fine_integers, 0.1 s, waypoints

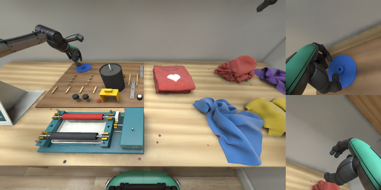R 571 -322 353, 49 -9 -87, 85 -16 50, 48, tips 15 15 125, 24 78 126, 6 79 126, -10 40 66, -21 39 59. L 746 395 43, 0 0 -100, -97 -26 0, 21, tips 16 -22 107, 17 -72 108, 7 -44 74, -10 -40 66, -21 -39 60. Base. Head 0 34. Camera 201 0 374, 65 0 -76, 0 -100 0
57134,-32205,35296,20768,17284,4698,4820,1500,1522,12463,2417,7805,12563,631,7880,12559,-966,4019,6587,-2128,3877,5926,74573,39494,4335,24929,-19096,6,2086,1625,-2192,10670,1672,-7189,10761,660,-4365,7368,-956,-3996,6632,-2132,-3860,6003,0,0,0,15,5996

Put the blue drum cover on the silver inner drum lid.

57142,-32216,35229,20789,17291,4711,4872,1506,1465,12463,2417,7787,12561,627,7900,12554,-972,4020,6572,-2061,3888,5777,74553,39526,2969,24917,-19097,-39,2105,1618,-2178,10669,1609,-7219,10747,661,-4311,7280,-961,-3996,6643,-2112,-3858,6002,13,-24,-1,7,5999
